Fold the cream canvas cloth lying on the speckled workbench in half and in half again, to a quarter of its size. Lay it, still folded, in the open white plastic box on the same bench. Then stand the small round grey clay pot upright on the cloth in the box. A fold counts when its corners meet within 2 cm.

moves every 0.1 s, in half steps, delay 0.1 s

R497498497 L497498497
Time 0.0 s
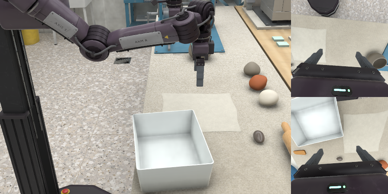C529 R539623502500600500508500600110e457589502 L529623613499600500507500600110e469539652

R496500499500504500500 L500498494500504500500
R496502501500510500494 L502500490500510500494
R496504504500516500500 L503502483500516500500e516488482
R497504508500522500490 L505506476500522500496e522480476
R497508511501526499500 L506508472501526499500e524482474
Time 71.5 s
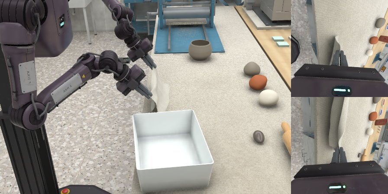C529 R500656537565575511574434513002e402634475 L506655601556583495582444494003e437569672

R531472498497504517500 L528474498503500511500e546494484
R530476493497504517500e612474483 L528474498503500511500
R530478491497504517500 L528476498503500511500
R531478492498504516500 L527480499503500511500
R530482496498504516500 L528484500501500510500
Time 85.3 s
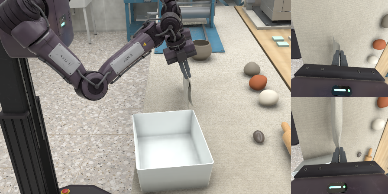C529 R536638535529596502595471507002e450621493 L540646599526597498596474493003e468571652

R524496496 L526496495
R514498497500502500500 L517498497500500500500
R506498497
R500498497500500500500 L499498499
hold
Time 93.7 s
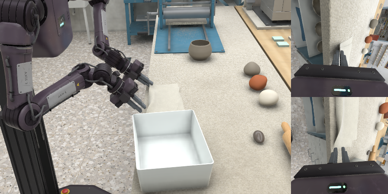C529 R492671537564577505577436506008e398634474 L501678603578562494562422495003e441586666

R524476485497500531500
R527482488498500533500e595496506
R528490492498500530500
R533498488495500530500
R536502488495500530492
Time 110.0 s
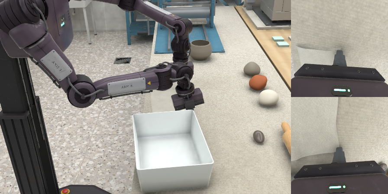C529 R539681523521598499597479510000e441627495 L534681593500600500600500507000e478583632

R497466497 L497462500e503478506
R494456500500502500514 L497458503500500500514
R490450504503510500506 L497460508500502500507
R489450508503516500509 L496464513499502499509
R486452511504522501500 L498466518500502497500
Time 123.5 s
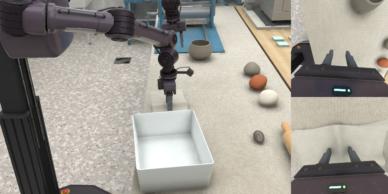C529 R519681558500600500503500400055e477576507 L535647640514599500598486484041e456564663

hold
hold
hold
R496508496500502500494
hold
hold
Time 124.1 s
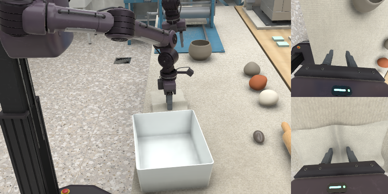C529 R519681558500600500503500400044e477576507 L535647640514599500598486484041e456564663

hold
R496508496500500500495
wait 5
R496506496500500500504
R496504496500500500496
hold
hold
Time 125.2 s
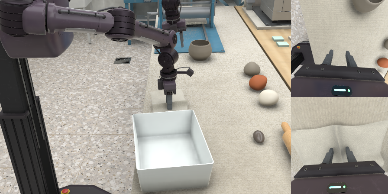C529 R519681558500600500503500400040e477576506 L535647640514599500598486484041e456564663

hold
R494504497500500500496
hold
R494504497500500500496
hold
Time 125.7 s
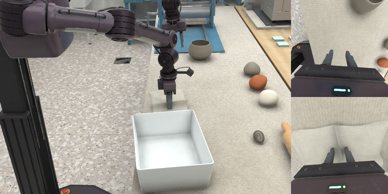C529 R519681558501600500502500400033e477576506 L535647640514599500598486484041e456564663

hold
R494504497500500503497
hold
R494504497500500500500
hold
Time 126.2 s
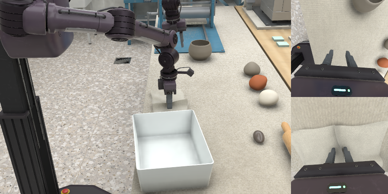C529 R519681558500600500502500400027e477576507 L535647640514599500598486484041e456564663

hold
L485496490499498496500
L471494484497496489500
L458494477497496483500
L451494470496496479500
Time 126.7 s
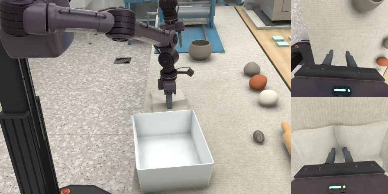C529 R519681558500600500503500400027e477576506 L532646639518598499597482485041e451564666

L448492464496496473500
L444494460496494473500
L444494457496494473500
L446494455496496473500
L450494454496496473500
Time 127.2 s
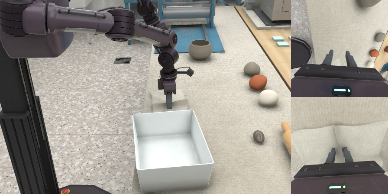C529 R519681558500600500502500400027e477576507 L518645629541591497591459491041e431563674

L457496453496496473500
L463500450498496472500
L464506449498496472500
L465508453499498476500e482504501
L471508459499498479500
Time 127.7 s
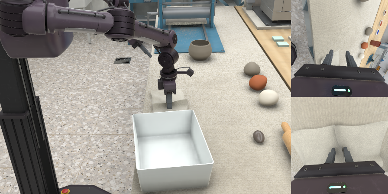C529 R519681558500600500502500400027e477576507 L506645616563577497577437496041e418561676

L475508460499498479500
L477508464499498482500
L478510469499496482500
L479510467499498482500
L479510470500498483500
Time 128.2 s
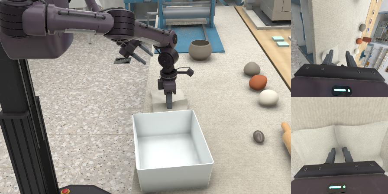C529 R519681558500600500502500400027e477577506 L499648607576565498565424498041e422566676

L481512466500496480500
L482518462502496479500e567610454
L485518459500496480500e529608452
L488512462499496484500e484596463
L489510466502498487500e454582472
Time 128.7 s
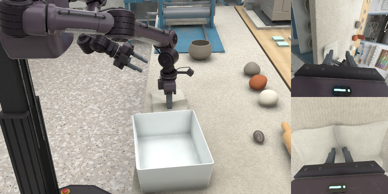C529 R519681558500600500503500400027e477577507 L494653597585552499552415500041e436591666

L489510469502498487500e445570472
L491510467500498489500e448562467
L492518455499498487500e451568455
L494524442500498486500e454574441
L495526432500498486500e457572430
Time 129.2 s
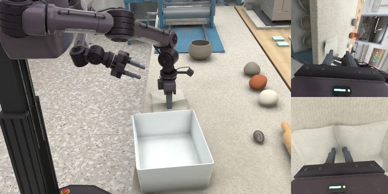C529 R519681558500600500502500400027e477577507 L491657588591542501542409501041e423611657

L500528428500500486500e456564426
L498530429502500487500e454554427
L495530435502500490500e454544427
L497528439500500492500e456534429
L499526442499500493500e460528430
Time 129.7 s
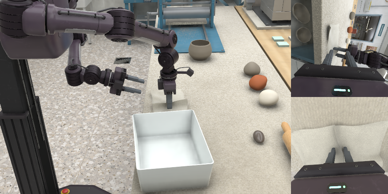C529 R519681558500600500503500400027e477577507 L491665569595531503531405500041e410628637

L506524449500500494500e470522437
L512520458e480516447
L513514471500500497500
L510510485e495506477
L504504493
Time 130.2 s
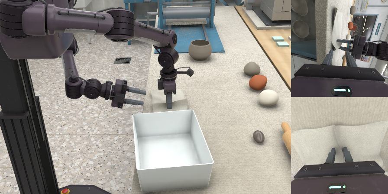C529 R519681558500600500503500400027e477577507 L493671557596526503526404501041e402633621

hold
hold
L500500500
L501502499
L504506499500500497500
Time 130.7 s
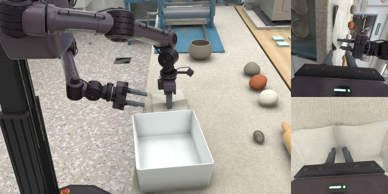C529 R519681558500600500503500400027e477577507 L494672556596526503526403501041e401634620

L507508499
L507508499501500496500
L509506497
L511504497500500497500
L514502497
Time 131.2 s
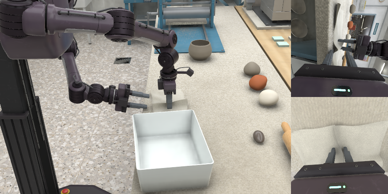C529 R519681558500600500503500400027e477577507 L497674556597523503523403500041e403634619

L514502497
L514500497
L514500497
L516500499
L517500503
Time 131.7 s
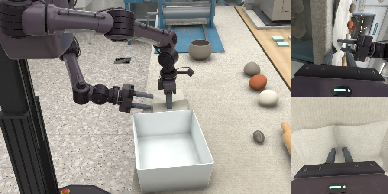C529 R519681558500600500503500400027e477577507 L501675556597523503523403501040e405635617

L517500503
L513500502
L507500499
L504500499
hold
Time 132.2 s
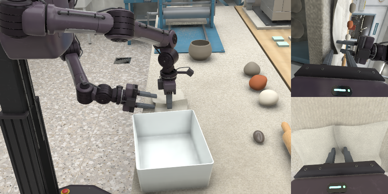C529 R519681558500600500503500400027e477577507 L504675556597523503523403501040e407635617

L501500499
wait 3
L499500504
L497500508
L497500511
L498500510
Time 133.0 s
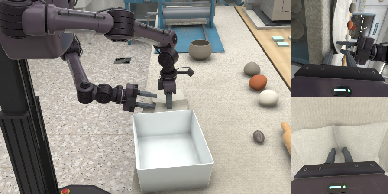C529 R519681558500600500503500400027e477577507 L505675557597523503523403501040e407635618

L504498507
L513498504
L518500499
L517500497
L510500496
